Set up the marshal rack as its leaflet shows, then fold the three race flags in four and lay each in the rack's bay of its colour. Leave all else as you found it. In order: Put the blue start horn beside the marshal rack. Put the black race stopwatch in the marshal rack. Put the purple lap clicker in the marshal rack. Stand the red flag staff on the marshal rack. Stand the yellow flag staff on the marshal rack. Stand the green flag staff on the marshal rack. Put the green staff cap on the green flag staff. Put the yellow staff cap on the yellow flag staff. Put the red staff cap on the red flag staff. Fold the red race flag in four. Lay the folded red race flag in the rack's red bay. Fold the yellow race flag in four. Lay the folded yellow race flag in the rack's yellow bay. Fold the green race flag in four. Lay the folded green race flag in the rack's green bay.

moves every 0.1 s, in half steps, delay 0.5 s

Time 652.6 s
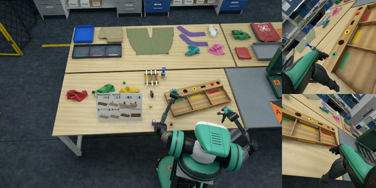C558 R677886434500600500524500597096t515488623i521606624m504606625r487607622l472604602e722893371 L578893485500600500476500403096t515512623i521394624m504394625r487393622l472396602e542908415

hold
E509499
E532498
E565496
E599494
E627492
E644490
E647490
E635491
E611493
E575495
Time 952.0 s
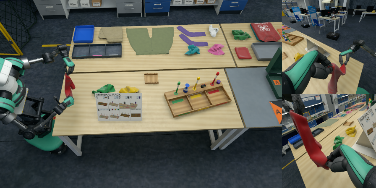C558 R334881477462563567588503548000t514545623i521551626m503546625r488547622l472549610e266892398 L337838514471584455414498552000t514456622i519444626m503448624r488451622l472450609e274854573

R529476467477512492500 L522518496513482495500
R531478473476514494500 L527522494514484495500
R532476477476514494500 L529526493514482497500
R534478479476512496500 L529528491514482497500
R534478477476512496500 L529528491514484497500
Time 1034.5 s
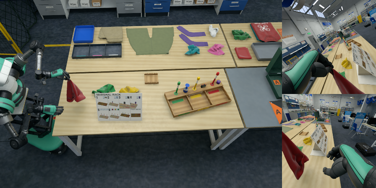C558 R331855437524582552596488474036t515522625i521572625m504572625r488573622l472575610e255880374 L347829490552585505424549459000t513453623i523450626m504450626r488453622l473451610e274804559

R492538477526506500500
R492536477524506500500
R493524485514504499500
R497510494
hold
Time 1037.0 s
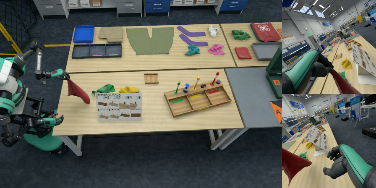C558 R328872428531558576593500462036t515522625i521573625m504573625r488573622l472575610e226899385 L347829491552585505424550459000t513453623i523450626m504450626r488453622l473451610e274804559

hold
hold
hold
hold
hold
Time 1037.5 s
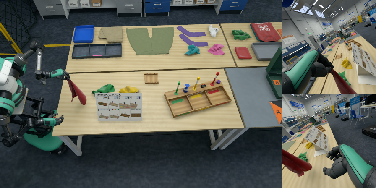C558 R328872428531558576593500462036t515522625i521573625m504573625r488573622l472575610e226899385 L347829491552585505424550459000t513453623i523450626m504450626r488453622l473451610e274804559

hold
hold
hold
hold
hold
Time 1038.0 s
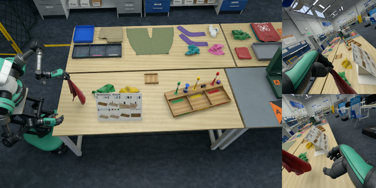C558 R328872428531558576593500462036t515522625i521573625m504573625r488573622l472575610e226899385 L347829491552585505424550459000t513453623i523450626m504450626r488453622l473451610e274804559

hold
hold
hold
hold
hold
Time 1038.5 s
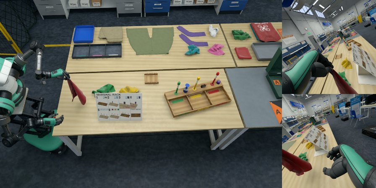C558 R328872428531558576593500462036t515522625i521573625m504573625r488573622l472575610e226899385 L347829491552585505424550459000t513453623i523450626m504450626r488453622l473451610e274804559

hold
hold
hold
hold
hold
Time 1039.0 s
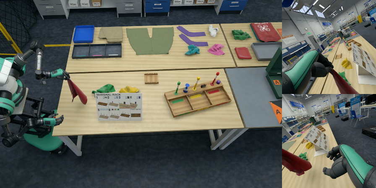C558 R328872428531558576593500462036t515522625i521573625m504573625r488573622l472575610e226899385 L347829491552585505424550459000t513453623i523450626m504450626r488453622l473451610e274804559

hold
hold
hold
hold
hold
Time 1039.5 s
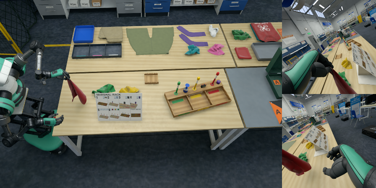C558 R328872428531558576593500462036t515522625i521573625m504573625r488573622l472575610e226899385 L347829491552585505424550459000t513453623i523450626m504450626r488453622l473451610e274804559

hold
hold
hold
hold
hold
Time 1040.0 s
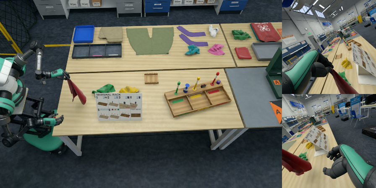C558 R328872428531558576593500462036t515522625i521573625m504573625r488573622l472575610e226899385 L347829491552585505424550459000t513453623i523450626m504450626r488453622l473451610e274804559

R503508510506498499500
R506516519510494499500
R509524529514490497500
R511528535518488496500
R512532539520486496500
R514530540520486496500
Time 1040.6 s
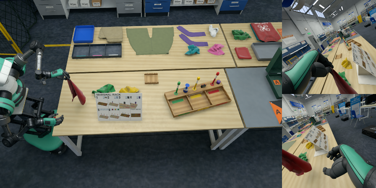C558 R328872428531557576593500463036t515522625i521573625m504573625r488573622l472575610e226899385 L347829491552585505424550459000t513453623i523450626m504450626r488453622l473451610e274804559

R516528542518486496500
R518530542518486496500
R518530542520486496500
R518530540520486496500
R516530540520486496500
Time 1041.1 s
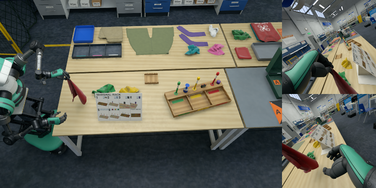C558 R330878437524545586596502472036t515522625i521573625m504573625r488573622l472575610e224902390 L347829491552585506424550458000t513453623i523450626m504450626r488453622l473451610e274804559

R514530541518486496500
R512532541518486496500
R512530539520486496500
R512530541518488498500
R514528547516490497500
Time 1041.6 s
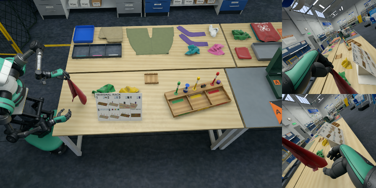C558 R335885447514528595599502485036t515522625i521573625m504573625r488573622l472575610e226905396 L347829491552585506424550458000t513453623i523450626m504450626r488453622l473451610e274804559

R511522555510494499500
R508516563
R504508563e511504509
R501506556e511502493
R500504544e509500493
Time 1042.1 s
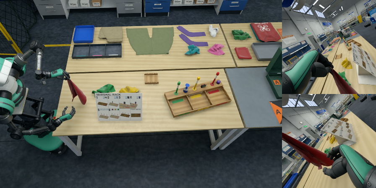C558 R338892458502512599600500498036t515522625i521573625m504573625r488573622l472575610e230908404 L347829491552585506424550459000t513453623i523450626m504450626r488453622l473451610e274804559

R499500534
R500500526
R498502522
hold
R500500504
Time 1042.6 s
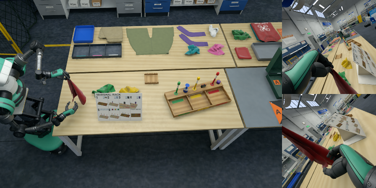C558 R339896473500508600600500500036t515522625i521573625m504573625r488573622l472575610e233909409 L347829491552585505424549459000t513453623i523450626m504450626r488453622l473451610e274804559

hold
hold
hold
hold
hold
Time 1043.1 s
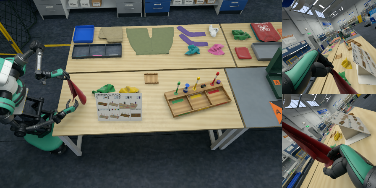C558 R339896479501509600600500499036t515522625i521573625m504573625r488573622l472575610e234909410 L347829491552585505424550458000t513453623i523450626m504450626r488453622l473451610e274804559

R502500498t500505500i500496500m500497500r500496500l500498500
R502500496t500509500i500492500m500492500r500491500l500493500
R502500496t500506500i500488500m500488500r500489500l500489500
Rt500505500i500494500m500495500r500494499l500490500
Rt500504500i500495500m500495500r500496499
Rt500504500
Rt500502499i500497499m500498499
